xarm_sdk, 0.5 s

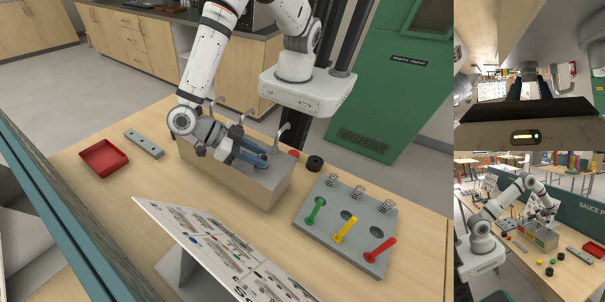R 557 150 163, -44 76 -47, -87 -50 0, 31. Base. Camera 903 322 556, -55 -46 -70, -63 78 -2
arm.set_servo_cartesian([557.5, 150.3, 163.0, 179.9, 61.9, -60.0])
arm.set_gripper_position(243)
base.move(0.0, 0.0, 0.0)

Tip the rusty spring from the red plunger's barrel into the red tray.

arm.set_servo_cartesian([557.3, 149.1, 189.4, 180.0, 61.9, -59.9])
arm.set_gripper_position(1)
base.move(-0.1, 0.0, 0.0)
